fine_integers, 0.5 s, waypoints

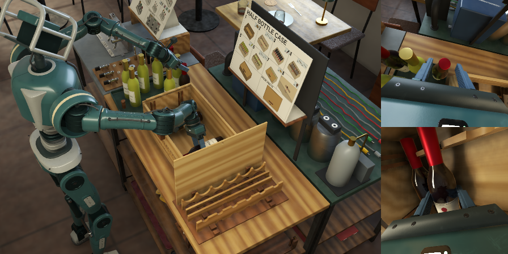R 513 -369 57, -6 -54 -84, 9 84 -54, 57. L 680 -1 232, 70 -9 -71, -13 -99 0, 55. Base. Camera -251 -1348 1483, 41 57 -72, 81 -59 0
51304,-36912,5682,-1650,-29766,8747,5660,67984,-75,23161,28523,-1896,11841,5536,0,0,0

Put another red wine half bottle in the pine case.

51304,-36912,5282,-1682,-29815,8810,7160,68102,86,22361,28513,-1888,11869,1817,-7,-41,1
